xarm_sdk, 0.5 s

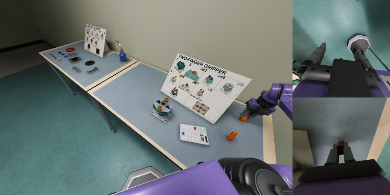R 273 -690 841, 0 1 -100, -68 -73 -1, 19. L 399 481 1074, 0 0 -100, 0 -100 0, 94. Base. Head -15 48. Camera 126 -20 1361, 65 -17 -74, -26 -97 0
right.set_servo_cartesian([272.9, -690.5, 841.0, -179.6, 0.1, -43.0])
right.set_gripper_position(176)
left.set_servo_cartesian([398.6, 480.6, 1074.5, 179.8, 0.0, 0.0])
left.set_gripper_position(850)
base.move(0.0, 0.0, 0.0)
head.move(-15.0, 48.0)

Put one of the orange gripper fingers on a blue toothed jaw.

right.set_servo_cartesian([262.8, -684.5, 877.6, -179.7, 0.1, -45.0])
right.set_gripper_position(4)
left.set_servo_cartesian([398.6, 480.7, 1074.4, 179.8, 0.0, 0.0])
base.move(0.1, 0.0, 0.0)
